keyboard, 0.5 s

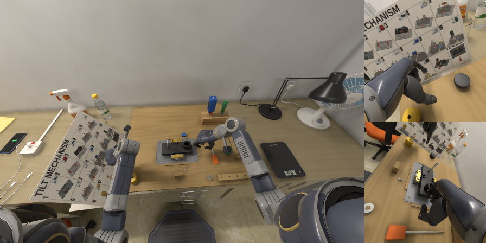R 113 646 352, 0 100 -1, -98 0 19, 10, tips 17 29 107, 18 65 108, 6 45 72, -10 40 66, -22 40 58. L -329 655 308, -2 97 26, 100 0 8, 55, tips 16 1 124, 15 -95 126, 6 -43 74, -10 -40 66, -21 -39 60. Base. Head -4 50. Camera 759, 0 77 64, 100 0 0

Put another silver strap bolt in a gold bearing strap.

R> d92 f19 s63 x1 middle 0 -1 2
